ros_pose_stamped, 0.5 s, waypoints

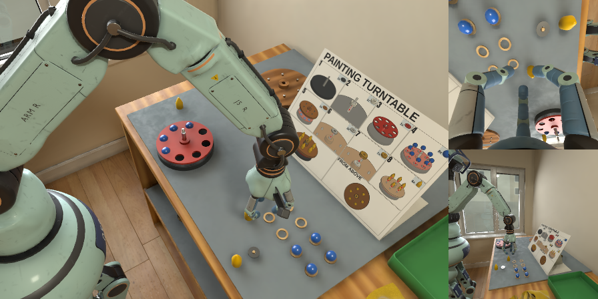R 461 -177 108, 0 0 -100, -68 73 1, 34, tips 0 -25 147, 22 13 147, -21 13 146. Base. Camera 152 -520 844, 33 56 -76, 86 -52 -1
pose: {position: {x: 0.4608, y: -0.1772, z: 0.1080}, orientation: {x: 0.368, y: -0.930, z: -0.003, w: 0.001}}
gripper: {position: 0.0343}
thumb: {thumb_x: 0.0000, thumb_y: -0.0252, thumb_z: 0.1467}
index: {index_x: 0.0220, index_y: 0.0128, index_z: 0.1469}
middle: {middle_x: -0.0214, middle_y: 0.0125, middle_z: 0.1464}
base: {forward: 0.0000, left: 0.0000, turn_left: 0.000}

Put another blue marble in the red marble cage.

pose: {position: {x: 0.4920, y: -0.2694, z: 0.0810}, orientation: {x: 0.318, y: -0.948, z: -0.001, w: 0.002}}
gripper: {position: 0.0340}
thumb: {thumb_x: 0.0000, thumb_y: -0.0246, thumb_z: 0.1468}
index: {index_x: 0.0219, index_y: 0.0131, index_z: 0.1469}
middle: {middle_x: -0.0216, middle_y: 0.0125, middle_z: 0.1464}
base: {forward: -0.0001, left: 0.0000, turn_left: 0.000}
